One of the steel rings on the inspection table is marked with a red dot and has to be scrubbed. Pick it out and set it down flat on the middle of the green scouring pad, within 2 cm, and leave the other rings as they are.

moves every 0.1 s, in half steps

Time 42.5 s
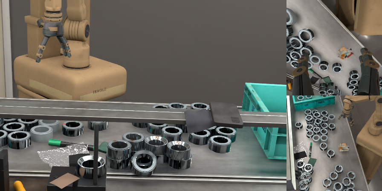C520 R427612644500600500568500573106t500437622i510562623m490562623e438545695

R501500498
hold
R500500496500502500500
R501502494501506498500
R502502494499508497500
R503502493499512497500
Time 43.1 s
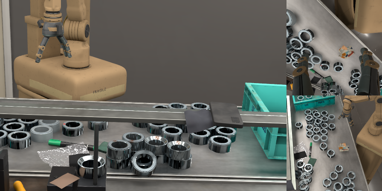C520 R427612643501600499571500570106t500437622i510562623m490562623e437545694

R505502489499516497500
R504502486498520495500t500501500i500499500m500499500
R504502486498522495500i500499500m500499500
R504504485499524493500t500502501i500498501m500498501
R505504483499528493500t500506502i500495501m500495501
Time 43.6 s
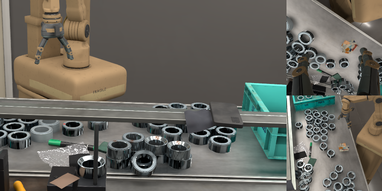C520 R428613640506600497584496553106t500438623i510561624m490561624e437545692

R506506481498532490500t500502500i500499500m500499500
R507508479498534490500t500505501i500497501m500497501
R507508479499536491500t500499500i500501500m500501500
R509508480500536489500t500503501i500497501m500497501
R507508479498536488500t500499499i500501499m500501499
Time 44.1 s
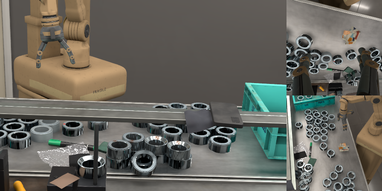C520 R430615635513599494596489526102t500442624i510558624m490558624e435546688

R505508478500536489500t500505501i500497501m500497501
R507508479500534489500t500498499i500502499m500502499
R507510479501534487500t500504501i500497501m500497501
R507510479503536488500t500497498i500501498m500501498
R507508479503536488500t500501500i500499500m500499500
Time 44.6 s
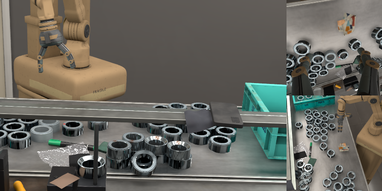C520 R432617629521597489597477489098t500443623i510556624m490556624e434548685

R509508480503534488500t500507501i500496501m500496501
R508510482504534486500t500501500i500500499m500500499
R508510482504534486500t500503500i500497500m500497500
R506510481506534487500t500497499i500502499m500502499
R507510479506534487500t500503500i500498501m500498501
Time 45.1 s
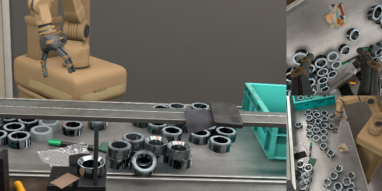C520 R434620624529594485584467457094t500446624i510555624m490555624e432549681

R507510479506534487500t500497498i500502499m500502499
R507510479506534485500t500500499i500500499m500500499
R509510480506534485500t500498499i500502499m500502499
R507510479506532485500i500499500m500499500
R508510477509532484500i500500499m500500499
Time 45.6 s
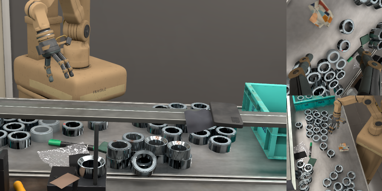C520 R436622618537591481561461431095t500446622i510555623m490555623e431552677

R508510477509532484500t500502500i500498500m500498500
R507510479509532484500t500507501i500496501m500496501
R509510480509532484500t500502500i500498500m500498500
R509510480509532484500t500498500i500499500m500499500
R508512482511532485500t500499500i500499500m500499500
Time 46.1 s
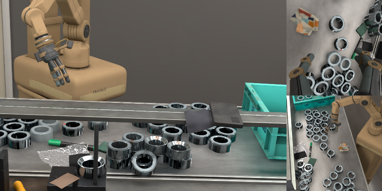C520 R438625613544587477531461413090t500448623i510552623m490552623e429555673

R506510481512532483500t500498500i500500499m500500499
R507510479512530483500t500501500i500498500m500498500
R507512479512530483500t500500499i500499500m500499500
R507514479512530483500t500501499
R506514481512530481500
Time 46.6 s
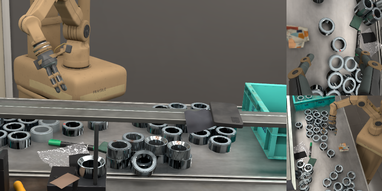C520 R440628608549583474502469405088t500448622i510551623m490551623e427559668

R506512481512530481500
R506512481514530482500
R508512482514528482500t500502500i500498500m500498500
R506510481513526484500t500507501i500495501m500495501
R505510483513524486500t500502500i500498500m500498500
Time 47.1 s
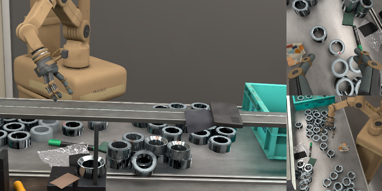C520 R442631603556578470472484405084t500451622i510549623m490549623e426563664

R504510485511520485500t500499500
R504508485510516487500
R504508486508514491500i500501500m500501500
R504506491506512492500
R503504493505510493500
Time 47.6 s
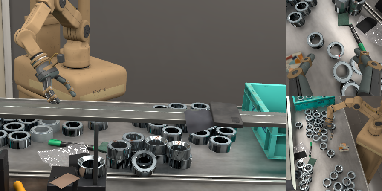C520 R443633599560574468456497410085t500450622i510549623m490549623e425566662

R502504494504508495500t500501500
R503502497
R503500499501502498500
hold
hold
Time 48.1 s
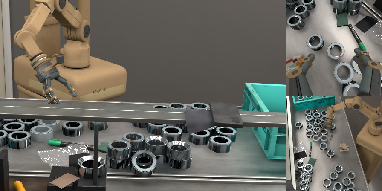C520 R443633599560573468453500412084t500450622i510549623m490549623e424567661

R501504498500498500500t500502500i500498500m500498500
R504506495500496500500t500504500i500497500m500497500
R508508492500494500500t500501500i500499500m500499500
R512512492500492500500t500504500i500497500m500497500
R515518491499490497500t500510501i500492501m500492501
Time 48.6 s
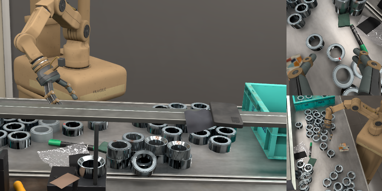C520 R445636597562573471458500409077t500454622i510546623m490546623e424570659

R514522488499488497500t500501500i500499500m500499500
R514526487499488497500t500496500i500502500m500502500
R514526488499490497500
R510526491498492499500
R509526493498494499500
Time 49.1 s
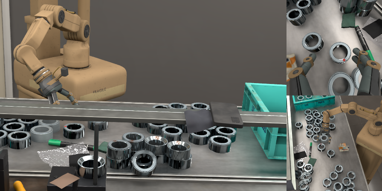C520 R448642595566571476466500406079t500453622i510546624m490546624e424579654

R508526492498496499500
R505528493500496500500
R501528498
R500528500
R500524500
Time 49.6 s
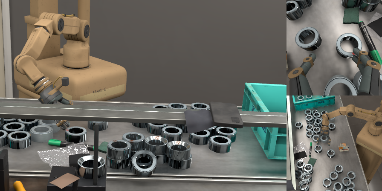C520 R449650594567571478469500405079t500453622i510546624m490547623e424585652

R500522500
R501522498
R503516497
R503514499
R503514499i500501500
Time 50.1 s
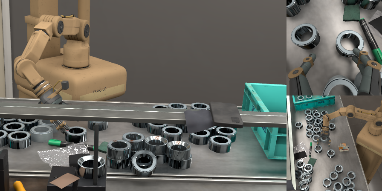C520 R449653594567570477469498405079t500453622i510546623m490546623e424588651

hold
Ri500501500m500501500
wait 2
R502502501
R502494501
R500482500
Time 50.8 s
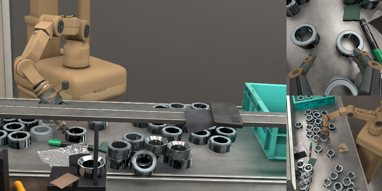C520 R449653594567571477469499405080t500453622i510547623m490547623e424587652

R500472500m500499500
R503470499503502499500
R505472498501504498500t500498500i500501500m500501500
R506478496500508500500m500502500
R506484492500514500500i500501500
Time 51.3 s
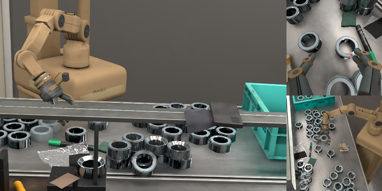C520 R449645593566571476466500406082t500451622i510548623m490548623e425581653

R506488485500520500500
R508492482500524500500
R509496478500528500500
R511500479500530500500
R511502479500532500500
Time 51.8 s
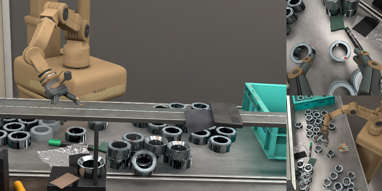C520 R451644588559571461445500417083t500451622i510548623m490549623e428576655

R512504477500530500500
R511506481500526500500
R507508483500522500500
R506508487500516500500
R504506491500510500500
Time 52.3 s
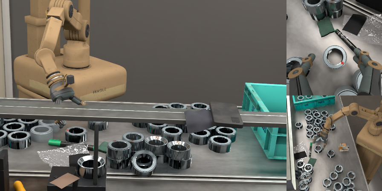C520 R453645584549571449428500431083t500451622i510548623m490549623e432574655

R502504494499506502500
hold
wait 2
R500500500
hold
R500502500
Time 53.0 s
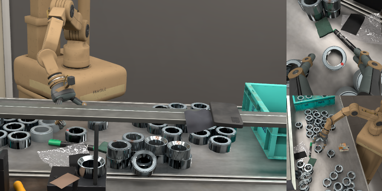C520 R454646583547571447425500433083t500451622i510548623m490549623e433574655

R501506498
R501514498
R502520501t500502500i500499500m500498500
R502524501t500505500i500497500m500497500
R500524500t500501500i500499500m500498500
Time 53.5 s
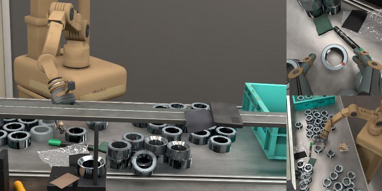C520 R454650583547571447426500433079t500453622i510547623m490547623e433576654

R500524500t500503500i500497500m500498500
R500522500t500499500i500501500m500501500
R500516500i500501500m500501500
R498508499i500501500
hold
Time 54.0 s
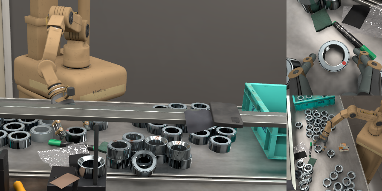C520 R453654583547571447426500433079t500453623i510547623m490547623e432579652

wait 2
Rt500505500i500495500m500495500
hold
Ri500495500m500495500
Ri500495500m500495500
Ri500495500m500495500
Rt500502500i500495500m500495500
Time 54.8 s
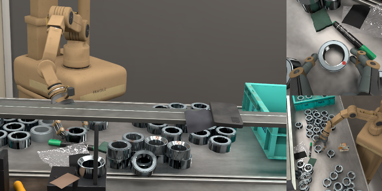C520 R453654583547571447426500433068t500457622i510540623m490541623e432579652

Rt500503500i500495500m500495500
Rt500504500i500495500m500495500
Rt500499500i500500501m500499500
Rt500510500i500492500m500492500
Rt500522497i500483498m500484498
Rt500531493i500476495m500477495
hold
Rt500531493i500474495m500475495
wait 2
R500498500
R502494501
R502490501
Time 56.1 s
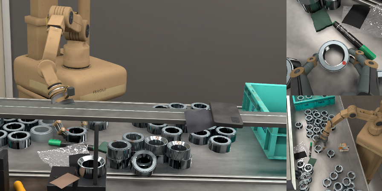C520 R453654583547571447425500433060t500461622i510536623m490535623e432579653

R500486500
R501482498
R503480499
R508478497
R511478494
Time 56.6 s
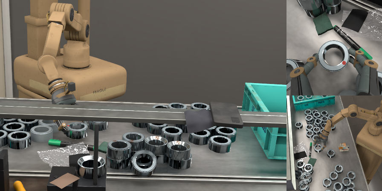C520 R454650582547571447426500433060t500461622i510536623m490535623e433576654

R515480491
R520484489
R526486485
R529488484
R531492483
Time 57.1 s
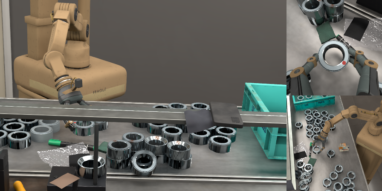C520 R460646579547571447425500433060t500461622i510536623m490535623e437576653

R535494480
R535494480
R534496482
R534498482
R532498481
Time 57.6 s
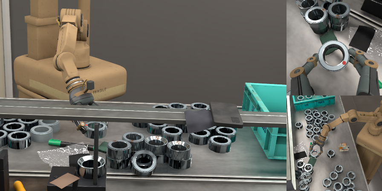C520 R470646574547571447425500433060t500461622i510536623m490535623e442581651

R530500485
R528502486
R523502486
R518502488
R515502491
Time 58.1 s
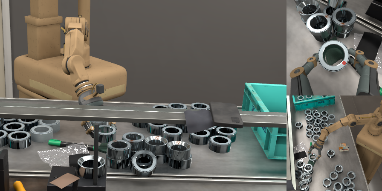C520 R477647570547571448426500433060t500461622i510536623m490535623e445588649

R511502494
R509500495
R506498496
hold
R500498500
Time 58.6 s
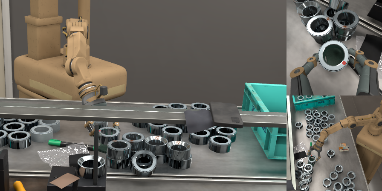C520 R479647568547571447426500433060t500461622i510536623m490535623e447591649

hold
hold
R501500498
R503502497
R504504495
R504504495
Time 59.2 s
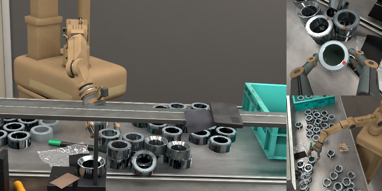C520 R480648568547571447426500433060t500461622i510536623m490535623e447593648

R505508493
R505510493
R504510495
R503508497
R501506498
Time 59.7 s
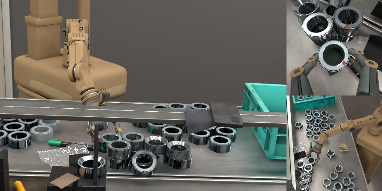C520 R481651566547571447426500433060t500461622i510536623m490535623e448600648

R498506499
R498506499
R498502499
R500502500
hold
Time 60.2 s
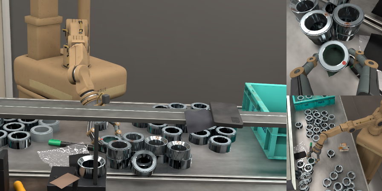C520 R481653566547571447426500433060t500461622i510536623m490535623e447603648

R500500500
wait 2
R500500500t500524496i500481497m500481497
Rt500508500i500493500m500494500
Rt500499500i500501500m500501500
Rt500499500i500501500m500501500
Rt500499500i500502500m500502500
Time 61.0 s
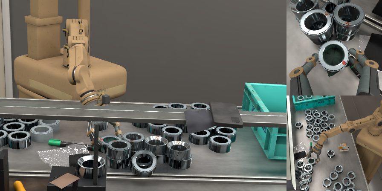C520 R481653566547571447426500433064t500459622i510538623m490537623e447604648

Rt500498500i500502500m500502500
Rt500495500i500506500m500507500
Rt500493500i500508500m500508500
Rt500496500m500507500
hold
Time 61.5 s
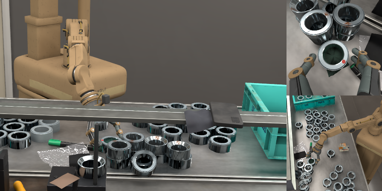C520 R481653566547571447426500433078t500453622i510545624m490545623e447604648

hold
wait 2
R500496500
R500488500
R500482500
R499478502t500499500i500501500m500501500
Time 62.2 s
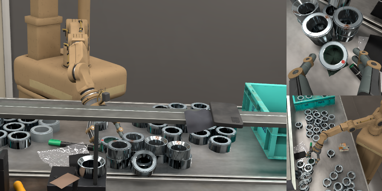C520 R481651566547571447425500433079t500453622i510546623m490546623e447601648

R498470504
R496462505t500498500i500502500m500502500
R491458511t500497500i500504500m500504500
R486456518i500503500m500503500
R482454527t500495500i500505500m500505500
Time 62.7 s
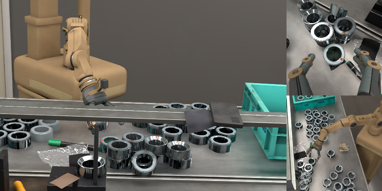C520 R480642568547571447425500433084t500450622i510549624m490549623e446586650

R479456533t500498500i500502500m500502500
R476460535t500494500i500506500m500506500
R476464535t500498500i500502500m500502500
R477468534t500493500i500506500m500507500
R480472531t500498500i500502500m500502500
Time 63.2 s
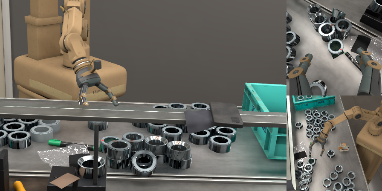C520 R473630578547570447425499433097t500444622i510555624m490556623e443569657

R484476528t500494500i500506500m500506500
R485480524t500495500i500505500m500505500
R488486517
R491492511
hold
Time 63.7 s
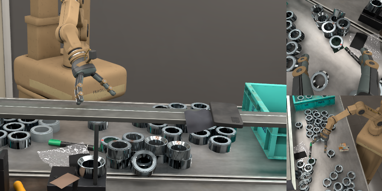C520 R469625584547571447425499433106t500437622i510562623m490563623e441562662

hold
R500500500
hold
hold
hold
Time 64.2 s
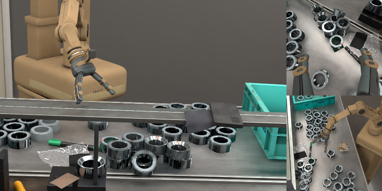C520 R469624584547571447426500433106t500437622i510562624m490563623e441562663

hold
hold
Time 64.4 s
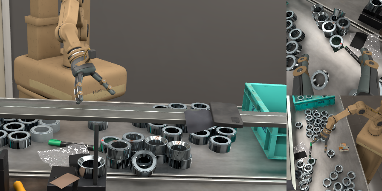C520 R469625584547571447426500433106t500437622i510562624m490563623e441562663

hold
hold
R501500498
done
